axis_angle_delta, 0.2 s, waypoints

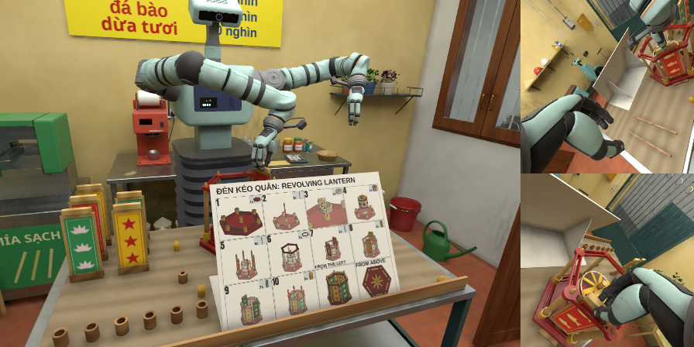R 436 37 229, 1 -1 -100, 41 -91 1, 7, tips 13 29 105, 18 48 105, 4 49 105. L 410 367 350, 0 0 -100, -87 50 0, 29, tips 12 -19 104, 17 -60 106, 3 -60 105. Base. Camera 1237 -321 510, -87 38 -33, 39 92 3

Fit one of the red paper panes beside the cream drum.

right position: 0.0 0.0 -0.4; gripper: 0.0; thumb: 0.0 1.2 -0.4; index: -0.1 -0.7 -0.3; middle: 0.0 -0.4 -0.2
left position: 0.0 0.0 0.0; rotation: 0.51 0.86 0.09 0.1; gripper: 2.9; thumb: 0.0 0.0 0.0; index: 0.0 0.0 0.0; middle: 0.0 0.1 0.0
